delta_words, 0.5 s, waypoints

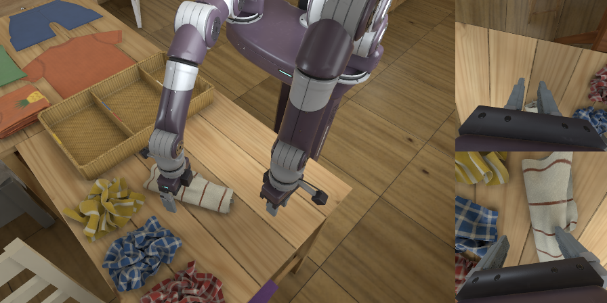R -142 767 441, 0 100 0, 33 0 94, 94. L 122 710 369, 0 100 0, -73 -1 -69, 28. Base. Camera 831, 0 79 61, 100 1 0

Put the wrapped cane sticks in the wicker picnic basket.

R left 1 up 5 near 2 tipaway 0 L right 0 B500500500
